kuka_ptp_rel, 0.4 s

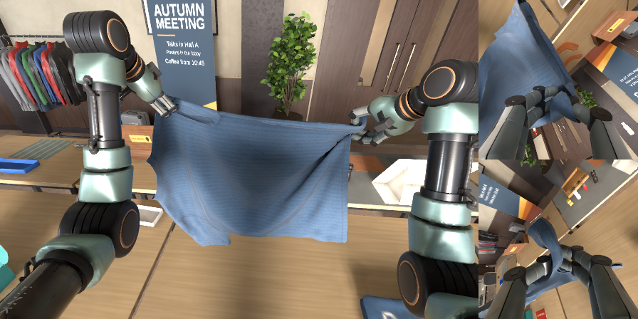R joints 62 9 93 23 -107 138, 696 -235 1461, 71 23 -67, -34 -71 -61, 0, tips 0 -6 143, 12 8 144, -12 8 144. L joints 72 6 86 11 -114 -138, 694 253 1512, 69 -9 -71, 59 63 49, 0, tips 0 5 142, 12 -8 145, -12 -7 145. Torso joints 916. Base. Head 6 32. Camera 145 9 1700, 85 8 -53, 10 -100 0

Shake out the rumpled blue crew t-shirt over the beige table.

R: PTP_REL {A1 11.94, A2 -1.55, A3 -11.29, A4 -2.08, A5 -1.05, A6 -1.25}
L: PTP_REL {A1 12.58, A2 -1.09, A3 -14.43, A4 -1.75, A5 1.74, A6 -1.15}
SET_torso({t1 -1.1})
